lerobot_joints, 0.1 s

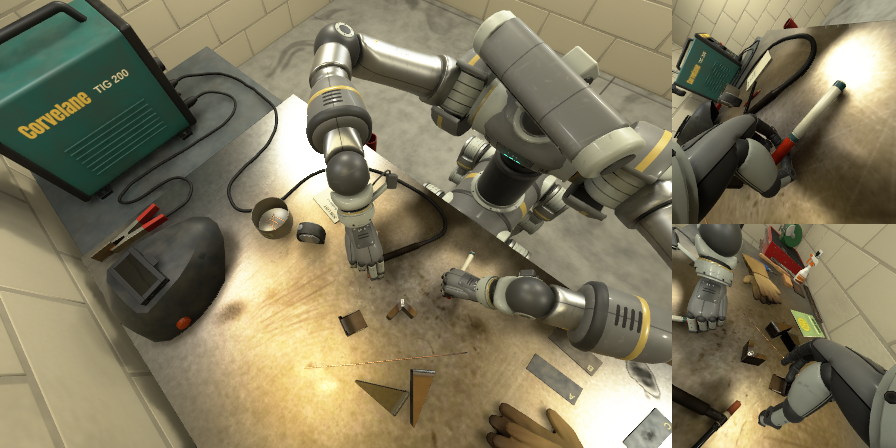R joints 161 40 -113 100 -59 51 172, 690 -69 152, 0 0 -100, 51 86 0, 52, tips 13 2 105, 18 79 106, 5 56 98, -9 34 56, -18 33 50. L joints 142 57 -111 127 99 -41 -25, 579 90 0, 17 0 -99, -5 100 0, 0, tips 16 -34 90, 17 -41 91, 5 -38 52, -9 -36 47, -18 -35 42. Torso joints 111. Camera 838 55 745, -24 -35 -90, -70 70 -9
{"right_j1.pos": 161.3, "right_j2.pos": 40.3, "right_j3.pos": -113.3, "right_j4.pos": 99.9, "right_j5.pos": -58.9, "right_j6.pos": 50.7, "right_j7.pos": 172.3, "right_grip.pos": 65, "right_thumb_x.pos": 12.6, "right_thumb_y.pos": 2.1, "right_thumb_z.pos": 105.0, "right_index_x.pos": 17.9, "right_index_y.pos": 78.5, "right_index_z.pos": 106.2, "right_middle_x.pos": 4.6, "right_middle_y.pos": 55.6, "right_middle_z.pos": 97.7, "right_ring_x.pos": -8.7, "right_ring_y.pos": 33.8, "right_ring_z.pos": 55.6, "right_little_x.pos": -18.3, "right_little_y.pos": 33.1, "right_little_z.pos": 50.1, "left_j1.pos": 142.4, "left_j2.pos": 56.7, "left_j3.pos": -110.8, "left_j4.pos": 127.5, "left_j5.pos": 99.1, "left_j6.pos": -41.3, "left_j7.pos": -24.6, "left_grip.pos": 0, "left_thumb_x.pos": 15.9, "left_thumb_y.pos": -34.0, "left_thumb_z.pos": 90.5, "left_index_x.pos": 17.1, "left_index_y.pos": -41.3, "left_index_z.pos": 91.2, "left_middle_x.pos": 5.5, "left_middle_y.pos": -37.8, "left_middle_z.pos": 52.5, "left_ring_x.pos": -8.6, "left_ring_y.pos": -35.7, "left_ring_z.pos": 47.1, "left_little_x.pos": -18.1, "left_little_y.pos": -34.9, "left_little_z.pos": 42.5, "t1.pos": 111.3}

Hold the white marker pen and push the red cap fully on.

{"right_j1.pos": 161.3, "right_j2.pos": 40.3, "right_j3.pos": -113.3, "right_j4.pos": 99.9, "right_j5.pos": -58.9, "right_j6.pos": 50.7, "right_j7.pos": 172.3, "right_grip.pos": 74, "right_thumb_x.pos": 12.6, "right_thumb_y.pos": -10.5, "right_thumb_z.pos": 103.8, "right_index_x.pos": 13.3, "right_index_y.pos": 89.0, "right_index_z.pos": 104.0, "right_middle_x.pos": 5.1, "right_middle_y.pos": 36.5, "right_middle_z.pos": 63.9, "right_ring_x.pos": -8.7, "right_ring_y.pos": 33.8, "right_ring_z.pos": 55.6, "right_little_x.pos": -18.1, "right_little_y.pos": 33.1, "right_little_z.pos": 50.1, "left_j1.pos": 142.4, "left_j2.pos": 56.7, "left_j3.pos": -110.8, "left_j4.pos": 127.4, "left_j5.pos": 99.1, "left_j6.pos": -41.3, "left_j7.pos": -24.6, "left_grip.pos": 0, "left_thumb_x.pos": 15.9, "left_thumb_y.pos": -42.1, "left_thumb_z.pos": 85.7, "left_index_x.pos": 17.5, "left_index_y.pos": -33.7, "left_index_z.pos": 86.0, "left_middle_x.pos": 5.5, "left_middle_y.pos": -37.7, "left_middle_z.pos": 52.8, "left_ring_x.pos": -9.0, "left_ring_y.pos": -35.1, "left_ring_z.pos": 46.9, "left_little_x.pos": -17.8, "left_little_y.pos": -34.9, "left_little_z.pos": 42.4, "t1.pos": 111.3}
